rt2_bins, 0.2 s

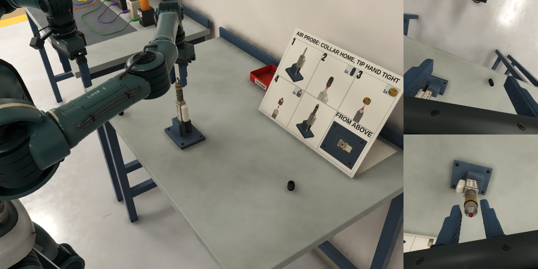R 578 -2 211, 0 0 -100, -27 96 0, 30. L 330 124 290, 0 0 -100, 0 100 0, 110. Base. Camera -33 -880 850, 48 62 -62, 75 -66 -7

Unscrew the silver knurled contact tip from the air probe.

0 127 128 128 128 127 44 186 128 128 128 128 128 128 0 128 128 128
